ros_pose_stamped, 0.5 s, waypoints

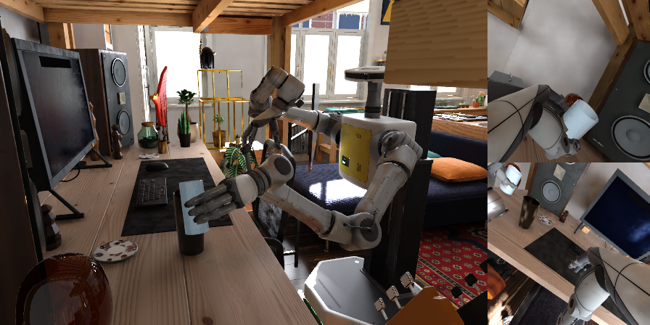R 553 99 195, 0 0 -100, 100 0 0, 104, tips 9 -10 133, 25 112 135, 7 113 135, -11 113 131. L 844 532 178, 93 -6 -37, -16 -95 -26, 43, tips 13 -20 134, 25 -78 135, 6 -79 135, -11 -79 131. Camera 901 1210 456, -23 -94 -26, -97 24 0
right_pose: {position: {x: 0.5533, y: 0.0993, z: 0.1946}, orientation: {x: -0.707, y: -0.707, z: 0.002, w: 0.000}}
right_gripper: {position: 0.1037}
right_thumb: {thumb_x: 0.0088, thumb_y: -0.0099, thumb_z: 0.1331}
right_index: {index_x: 0.0249, index_y: 0.1122, index_z: 0.1349}
right_middle: {middle_x: 0.0065, middle_y: 0.1127, middle_z: 0.1353}
right_ring: {ring_x: -0.0114, ring_y: 0.1131, ring_z: 0.1314}
left_pose: {position: {x: 0.8440, y: 0.5323, z: 0.1776}, orientation: {x: -0.815, y: 0.142, z: -0.559, w: 0.060}}
left_gripper: {position: 0.0425}
left_thumb: {thumb_x: 0.0135, thumb_y: -0.0196, thumb_z: 0.1340}
left_index: {index_x: 0.0252, index_y: -0.0781, index_z: 0.1354}
left_middle: {middle_x: 0.0064, middle_y: -0.0786, middle_z: 0.1351}
left_ring: {ring_x: -0.0112, ring_y: -0.0788, ring_z: 0.1312}

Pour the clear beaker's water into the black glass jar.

right_pose: {position: {x: 0.5533, y: 0.0991, z: 0.1946}, orientation: {x: -0.707, y: -0.707, z: 0.001, w: 0.000}}
left_pose: {position: {x: 0.8694, y: 0.5643, z: 0.1662}, orientation: {x: -0.802, y: 0.077, z: -0.592, w: -0.018}}
left_gripper: {position: 0.0277}
left_thumb: {thumb_x: 0.0155, thumb_y: -0.0448, thumb_z: 0.1288}
left_index: {index_x: 0.0240, index_y: -0.0646, index_z: 0.1324}
left_middle: {middle_x: 0.0059, middle_y: -0.0710, middle_z: 0.1330}
left_ring: {ring_x: -0.0112, ring_y: -0.0756, ring_z: 0.1306}
